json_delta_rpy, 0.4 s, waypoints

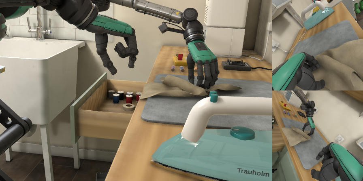R 479 -45 310, 21 14 -97, 79 56 25, 18, tips 15 24 124, 15 69 125, 6 43 74, -10 40 66, -21 39 60. L 669 217 203, 1 -1 -100, -44 90 -1, 36, tips 15 -21 125, 21 -72 125, 4 -73 125, -13 -73 122, -28 -75 109. Camera 607 -720 471, -13 94 -31, 99 15 3

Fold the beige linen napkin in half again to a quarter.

{"right": {"position": {"x": 0.1, "y": -0.3, "z": 0.0}, "thumb": {"thumb_x": -0.2, "thumb_y": 0.1, "thumb_z": 0.0}, "index": {"index_x": -0.1, "index_y": 0.3, "index_z": 0.0}, "middle": {"middle_x": -0.1, "middle_y": -0.2, "middle_z": -0.6}, "ring": {"ring_x": 0.0, "ring_y": 0.0, "ring_z": 0.1}, "little": {"little_x": 0.2, "little_y": 0.0, "little_z": 0.1}}, "left": {"position": {"x": 0.5, "y": -0.1, "z": -4.9}, "thumb": {"thumb_x": 0.0, "thumb_y": 0.7, "thumb_z": -0.2}, "middle": {"middle_x": -0.4, "middle_y": -0.5, "middle_z": -0.1}, "ring": {"ring_x": 1.0, "ring_y": 0.0, "ring_z": 0.0}, "little": {"little_x": -0.2, "little_y": -0.5, "little_z": -0.1}}}
